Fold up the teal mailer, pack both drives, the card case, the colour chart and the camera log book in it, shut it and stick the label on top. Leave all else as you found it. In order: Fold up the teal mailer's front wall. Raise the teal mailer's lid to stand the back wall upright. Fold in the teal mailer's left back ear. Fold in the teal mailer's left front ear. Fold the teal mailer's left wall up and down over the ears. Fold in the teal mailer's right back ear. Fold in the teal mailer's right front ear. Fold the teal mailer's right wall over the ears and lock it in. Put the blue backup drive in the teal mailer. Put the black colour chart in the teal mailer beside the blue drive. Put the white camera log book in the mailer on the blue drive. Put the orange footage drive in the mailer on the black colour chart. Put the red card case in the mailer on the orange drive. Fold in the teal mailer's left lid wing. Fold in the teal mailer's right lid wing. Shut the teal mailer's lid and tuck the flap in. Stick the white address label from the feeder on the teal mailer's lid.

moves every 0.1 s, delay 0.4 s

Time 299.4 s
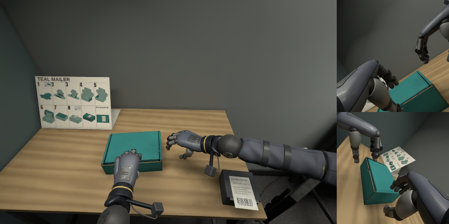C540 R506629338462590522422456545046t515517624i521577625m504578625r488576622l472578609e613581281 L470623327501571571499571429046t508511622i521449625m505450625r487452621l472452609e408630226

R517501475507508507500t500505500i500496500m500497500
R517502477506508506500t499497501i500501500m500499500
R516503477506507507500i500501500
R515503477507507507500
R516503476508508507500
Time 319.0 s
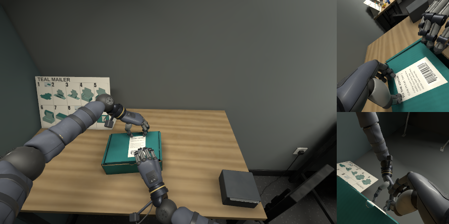C540 R469633337461529587478405522014t515532624i521561625m504561625r488561621l472564610e564632255 L461640372500600500402500482044t515483624i521424626m504424625r488424621l472421609e406587299

R501498498
L500502500
hold
hold
hold
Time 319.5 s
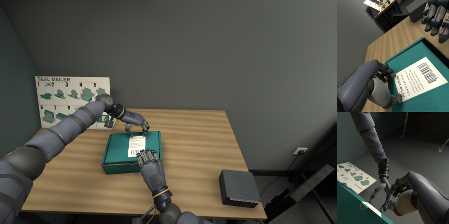C540 R472631333461529587478405522014t515532624i521561625m504561625r488561621l472564610e569633253 L461640372500600500402500482044t515483624i521424626m504424625r488424621l472421609e406587299

L500503500
L500504500
L499505500
hold
L499506500
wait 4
R502499499 L499504500
R504498496499500500500 L499502499
R509496494498500500500 L499498497499501501500
R511495492497501500500 L500495496i500500499
R508496494 L501495497
Li501500500
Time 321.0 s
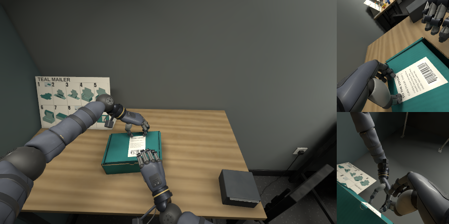C540 R472630333461529588478405522014t515532624i521561625m504561625r488561621l472564610e569633253 L461640372500600500402500482044t515483624i521424625m504424625r488424621l472421609e406587299

R500500500 Li500500501
hold
hold
hold
hold
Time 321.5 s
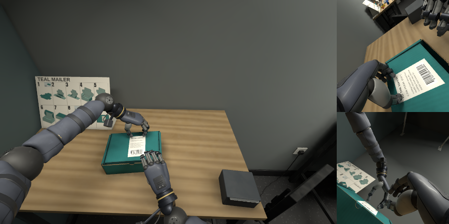C540 R476628330462532587478406525014t515532624i521561625m504561625r488561621l472564610e573633248 L460638371499600500402499483044t515483624i521424625m504424625r488424621l472421609e405587299

L500499499
L500499500
hold
hold
hold
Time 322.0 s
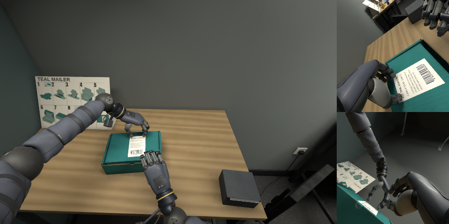C540 R476629330462532587478406525014t515532624i521561625m504561625r488561621l472564610e573633248 L460638371499600499402499483044t515483624i521424626m504424625r488424621l472421609e405587298

R508497494498500500500t500491500i500509500m500509500r500509501l500509500 L501498497t500492500i500509500m500508500r500508500l500510500
R515494489496500500500t500483500i500517500m500516500r500515501l500516500 L501497495t500488500i500513500m500511500r500512500l500514500
R519493486496500500500t500476500i500524500m500519500r500522501l498523500 L501496491t500489500i500513499m500511500r500512500l500513500
R520493486496501500500t500474500i500526500m500521501r500525500l500522498 L501496488t500489500m500512500r500511500l500508500
R523494485495501500500t500474499i500523500m500528500r500524501l500520495 L501498487t500497500i500506500m500505500r500505500l500505500
R527494482495501500500t500479499i500520499m500525500r500520499l501516493e526492482 L501499487t500497500m500505500r500504500l500504500
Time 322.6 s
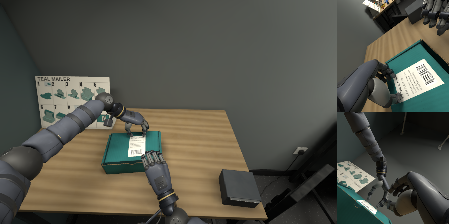C540 R478628328462534586478406527023t515528624i521566625m504565625r488566622l472568610e574633247 L461638370499600499402499483036t515479624i521428626m504428625r488428622l472426609e404586298

R534493479495501499500r500512499 L501500489i500499500m500501500
R540492477494501499500r500508499 L502500491t501489497i500504498m500503499
R543492476494501500500 L502503491t500497500i500501500m500501500
R543492477494501500500 L501504491t501493498i500505499m500502499
R539494478495501500500 L500506492t501486495i499509498m500504499
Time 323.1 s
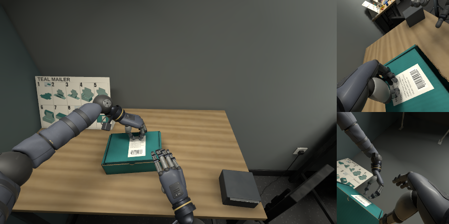C540 R491625320463541583478409536096t515490623i521603625m504603626r488601623l472600604e585631237 L461636364499600500402499483012t515468624i521441626m504440625r488440622l472439609e400587295

R533495480495502500500 L499505494t500498500i500501500m500501500
R525497485 L500505495t499507502i500496501m500499501
R517498491498501500500 L500503497
R508499496
R502500499
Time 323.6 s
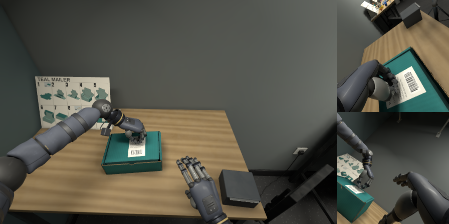C540 R513621307465550579478414546096t515488623i521605624m504606626r488607622l472604603e607618225 L462638360499600499402499483000t516456621i521446624m504444624r488441622l472439609e396589292

hold
L500500500
hold
L500502500
L500506500
L500508500
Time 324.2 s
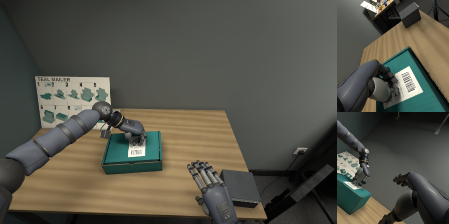C540 R519621304466553578479415548096t515488623i521605624m504606626r488607622l472604603e614611221 L462639358499600499402499483008t515465624i521442625m504442625r488441622l472439609e396589291

L499508499
Lt500499500
Lt501494499i500502500m500501500
L499507500t501490497i500504498m500502499
Lt501487496i500506498
L499506499t501492497
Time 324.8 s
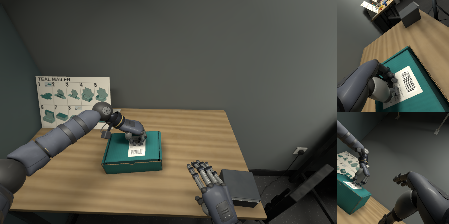C540 R519621304466553578479415548096t515488623i521605624m504606626r488607622l472604603e614611222 L462640359500600500402500483008t515465624i521442625m504443625r488441622l472439609e396590292

L498505499t499508503i500497502m500496502
Li500496502
Li500495502m499495502
Lt500506502m499496502
Lt500507502i501495502m499496502
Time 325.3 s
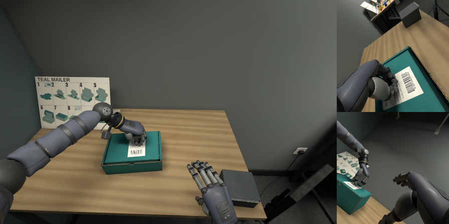C540 R519621304466553578479415548096t515488623i521605624m504606626r488607622l472604603e614611221 L462641359500600500402500483000t516456621i521445624m504445624r488441622l472439609e396590291

Li501495502m500496502
Lt500508502i501495502
Li501494501
Lt499507501
Lt499507501
L499506499i500496501
L499504499
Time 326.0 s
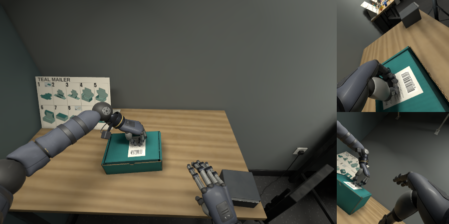C540 R519621304466553578479415548096t515488623i521605624m504606626r488607622l472604603e614611222 L462640359500600500402500483005t515463624i521443626m504442625r488441622l472439609e396590291

L499503499t499506501m500497502
L499502499
Lt500503501i500498501
L500502498t500500501i499500500
L500502496t501497500i499501500
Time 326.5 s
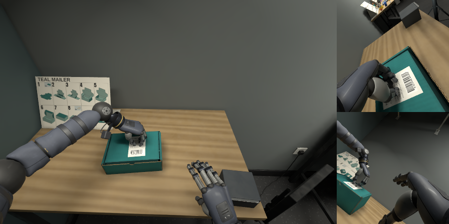C540 R519621304466553578479415548096t515488623i521605624m504606626r488607622l472604603e614611221 L462640359500600500402500483011t515467624i521440626m504441625r488441622l472439609e396590291

L500502495t501496500i500502500
L500502495t501495498i500503499m500499500
L500502495t500497499
L500502495
L500502496
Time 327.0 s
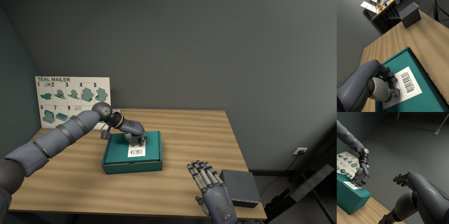C540 R519621304466553578479415548096t515488623i521605624m504606626r488607622l472604603e614611221 L462640358500600500402500482014t514469625i521439626m504440626r488441622l472439609e395590291

Lm500500501
hold
hold
L499502499m500499500
Lm500499500
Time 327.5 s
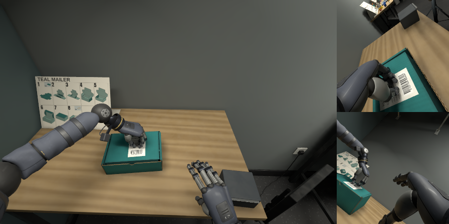C540 R519621304466553578479415548096t515488623i521605624m504606626r488607622l472604603e614611221 L462640356500600500402500483008t515465624i521442625m504441625r488441622l472439609e394590290

hold
Lm501500500
Lm500501500
L500501500t500507500i500493500m500493500r500493500l500493500
L500499499t500518500i500485500m500483500r500490500l499488501
L500497498t501523499i500483500m500481499r500484500l500484500
L500495498500499500500t500516499m500483499l500488500
L500494497t500504500m500495500r500492500
L500495495m500501501
L501497493t500497501
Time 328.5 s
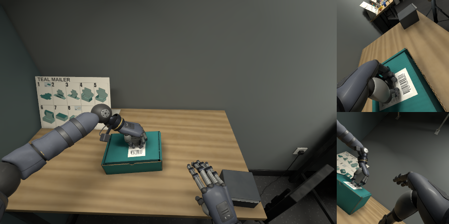C540 R519621304466553578479415548096t515488623i521605624m504606626r488607622l472604603e614611221 L462640355499600499402499483021t515471624i521435625m504435625r488435622l472433609e394590289

L501498490t500498500
L501499490
L501500492
L500501494
L500503495
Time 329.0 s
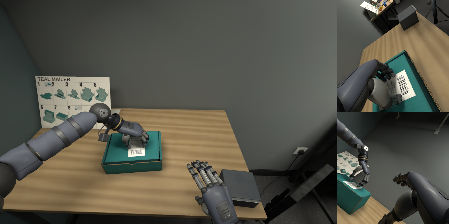C540 R519621304466553578479415548096t515488623i521605624m504606626r488607622l472604603e614611221 L462638353499600500402499482046t515484624i521424625m504423625r488423622l472421609e392589288

L500504496
L500504497
L500503498
hold
hold
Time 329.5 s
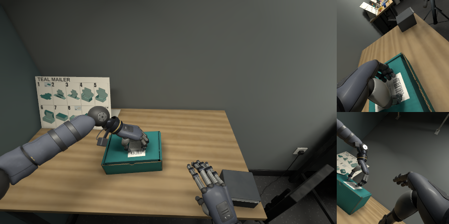C540 R519621304466553578479415548096t515488623i521605624m504606626r488607622l472604603e614611221 L462638349499600500402499482044t515483624i521424625m504423625r488423622l472421609e390590286

hold
L500500501
L500504500
L500508500
L500509500
L499508500500500500500
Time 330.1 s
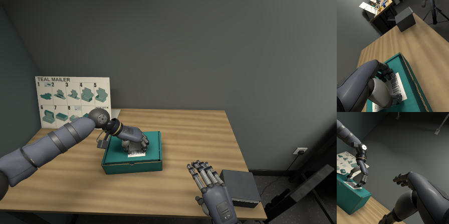C540 R519621304466553578479415548096t515488623i521605624m504606626r488607622l472604603e614611221 L462639348499600499402499482044t515483624i521424625m504423625r488423622l472421609e389590285

L499507500
hold
L499506500
hold
Lm499498501
